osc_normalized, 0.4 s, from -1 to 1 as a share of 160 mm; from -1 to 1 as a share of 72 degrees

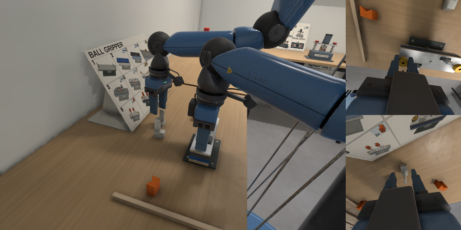R 511 -119 73, 0 0 -100, -25 -97 0, 42. L 319 51 103, 0 0 -100, -1 -100 0, 25. Base. Camera 292 459 426, 23 -82 -52, -95 -30 6

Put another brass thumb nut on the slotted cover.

[0.000, 0.000, 0.000, 0.000, 0.000, 0.000, 0.10, 0.001, 0.000, -0.018, 0.000, 0.000, 0.000, 0.59, 0.000, 0.000, 0.000]
